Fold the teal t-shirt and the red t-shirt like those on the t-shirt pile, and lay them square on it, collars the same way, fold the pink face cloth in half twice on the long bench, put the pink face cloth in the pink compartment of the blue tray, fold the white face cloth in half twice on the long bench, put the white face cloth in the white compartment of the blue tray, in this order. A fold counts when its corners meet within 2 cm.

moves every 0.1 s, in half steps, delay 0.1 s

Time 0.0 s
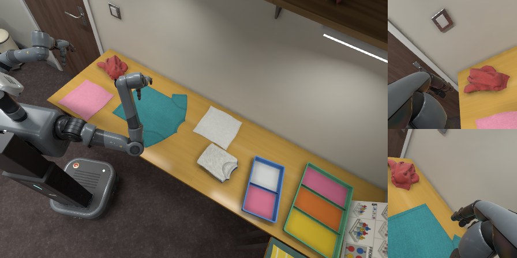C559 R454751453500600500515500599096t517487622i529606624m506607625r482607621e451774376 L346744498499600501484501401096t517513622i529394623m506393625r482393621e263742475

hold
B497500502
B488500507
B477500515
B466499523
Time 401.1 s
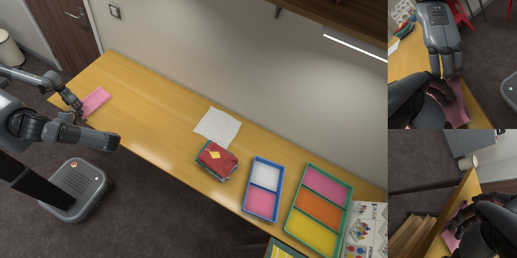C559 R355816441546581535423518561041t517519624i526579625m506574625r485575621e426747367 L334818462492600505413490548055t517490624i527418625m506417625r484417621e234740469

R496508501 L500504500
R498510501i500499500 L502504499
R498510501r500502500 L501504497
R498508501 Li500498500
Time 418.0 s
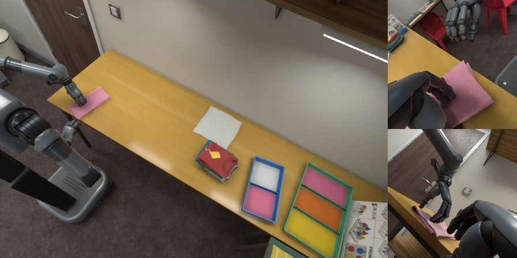C559 R348818422512568572507427568037t517520624i526573625m506573625r485574621e406760329 L338819474495600506424492565063t516493624i527413624m506413624r484413621e242738475

R499508498507506502500 L499502479500488500500
L498502477500488500500i500499501
L498500477500486500500
L498502477500486500500
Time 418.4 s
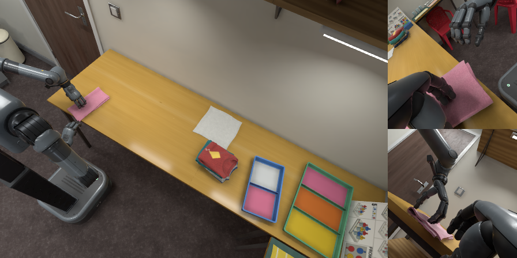C559 R348820422515564575512423563037t517520624i526573625m506573625r485574621e403763329 L337819469494600505419492558064t516493624i527413624m506413624r484413621e239739473

L498502477500488500500m500499501
L499502479500488500500
L499500481500488500500
L499500485500490500500m500499500
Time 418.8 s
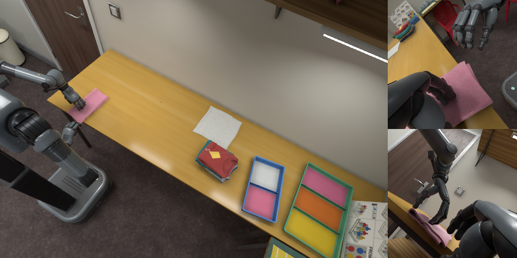C559 R348820422515564575512424563037t517520624i526573625m506573625r485574621e403763329 L337819465493600504413492549064t516493624i527413625m506413625r484413621e237740471

L498500488500492500500i500501500
L499500492
L500502494500498500500
hold
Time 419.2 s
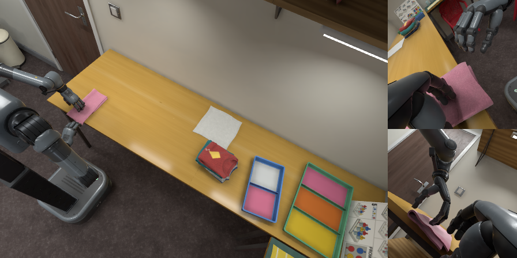C559 R348820422515565575512424563037t517520624i526573625m506573625r485574621e403763329 L337819462493600504410492544064t516493624i527413625m506413625r484413621e235741469

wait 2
Li500499499
R503502503502500499500t500501500i500499500m500499500r500499500
R507506508504500499500 Lm500500499
R515512512506500500500t500503500i500499500r500497500 L500500500
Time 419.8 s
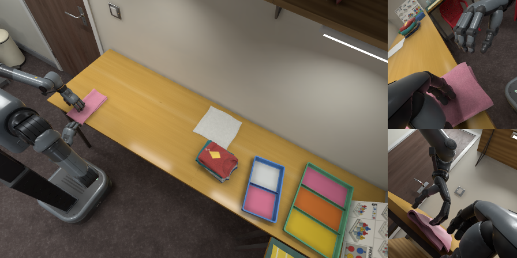C559 R348820422515564575511423563036t517520624i526573625m506573625r485574621e403763329 L337819461494600504410493544064t516493624i527413624m506413625r484413621e235741469

R523516515506500500500t501511498i500494499m500497499
R524516519506500498500t500501500i500499500m500499500r500497500 Li500500501
R522512520506500498500t501509498i500495499m500496499
R515506518t499498500i500499500m500498500 Lm500500501
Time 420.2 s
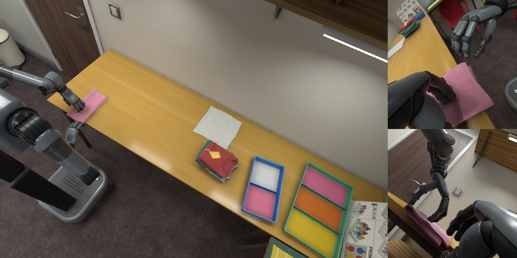C559 R352823426515561578511420560027t517527623i526569624m506571624r485571621e403764332 L337819461493600504410492544064t516493624i527413624m506413624r484413621e235741469

R511500517502500499500t500503500i500498500m500499500r500499500
R507498519t500508499i500496500m500498500r500498500
R506498521t500499500i500501500m500500501
R504496518t500504499i500497499m500497499
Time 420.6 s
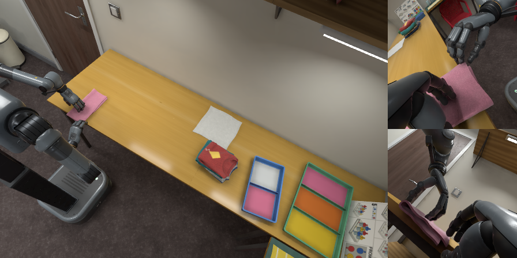C559 R355823430516559579510419558021t517530623i525567624m506569624r485569621e404765335 L337819461493600504410492544064t516493624i527413625m506413625r484413621e235741469

R503496514t500494501i500501500m500499500
Rt500496501i500500501
Rt500499501i500502501r500496500
R500500500t500507499i500497500m500498500r500495500
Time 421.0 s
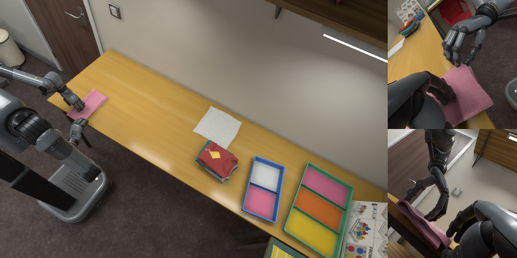C559 R356823433516559579510419558022t517528623i525567624m506567624r486568621e404765336 L337819461493600504410492544064t516493624i527413625m506413625r484413621e235741469

Rt501519494i499491497m500495498r500495500
Rt499500500i500499500m500499500r500499500
Rt501504499i500497499m500498500r500498500 Li500500499
Rt501510497i499493498m500497499
